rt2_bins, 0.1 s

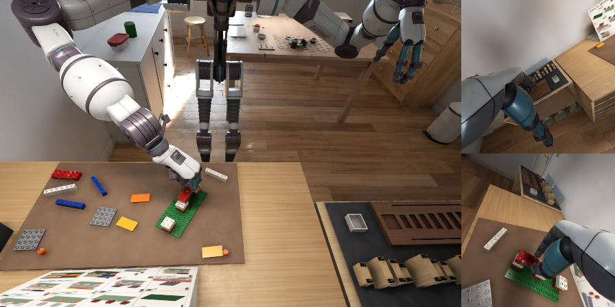R 707 -130 104, 0 0 -100, 49 87 0, 6, tips 21 38 153, 24 74 155, 9 54 92. L 455 544 411, 0 0 -100, -100 0 0, 119, tips 21 13 152, 30 -130 154, 6 -130 154. Base. Camera 1140 -51 748, -66 9 -74, 6 100 6

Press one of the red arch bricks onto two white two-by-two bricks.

0 128 128 128 128 128 128 255 128 129 128 128 127 128 128 128 128 128 128 128 128 128 128 0 128 128 128 128 128 128 128 128 128 128 128 128
